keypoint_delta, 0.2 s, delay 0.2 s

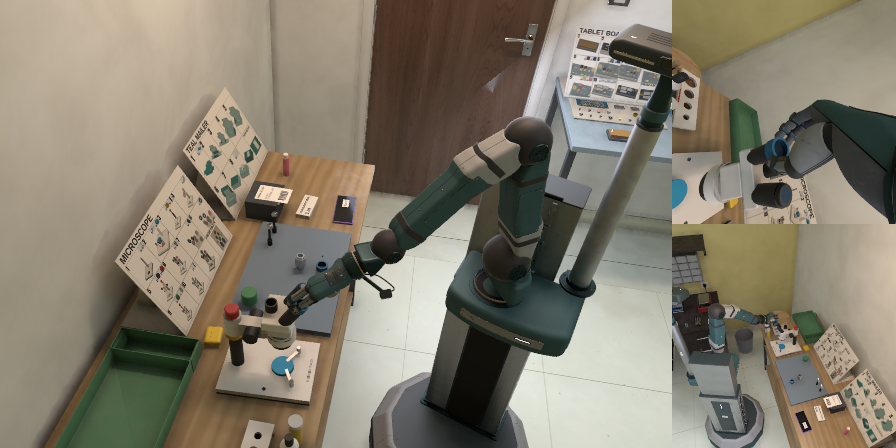R -39 1007 867, -54 83 15, -70 -35 -62, 26, tips 15 26 124, 24 67 125, 6 67 125. Base. Camera 1321, 2 66 75, 100 -4 0

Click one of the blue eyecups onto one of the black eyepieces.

R502495500510504508492495492t500491500i500508500m500508500 B500500500
